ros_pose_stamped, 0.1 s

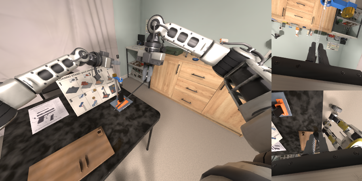R 456 -217 1062, -15 21 -97, -82 -57 0, 13. L 657 -122 1081, 45 -81 -38, 87 49 0, 8. Base. Camera 121 -31 1284, 74 -29 -61, -36 -93 0
right_pose: {position: {x: 0.4564, y: -0.2173, z: 1.0624}, orientation: {x: -0.879, y: 0.459, z: 0.114, w: 0.058}}
right_gripper: {position: 0.0129}
left_pose: {position: {x: 0.6572, y: -0.1217, z: 1.0815}, orientation: {x: 0.420, y: 0.716, z: -0.284, w: 0.479}}
left_gripper: {position: 0.0081}
base: {forward: 0.0000, left: 0.0000, turn_left: 0.000}

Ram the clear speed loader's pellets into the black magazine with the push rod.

right_pose: {position: {x: 0.4563, y: -0.2172, z: 1.0625}, orientation: {x: -0.879, y: 0.459, z: 0.114, w: 0.058}}
right_gripper: {position: 0.0000}
left_pose: {position: {x: 0.6566, y: -0.1214, z: 1.0594}, orientation: {x: 0.421, y: 0.717, z: -0.284, w: 0.479}}
left_gripper: {position: 0.0000}
base: {forward: 0.0000, left: 0.0001, turn_left: 0.000}
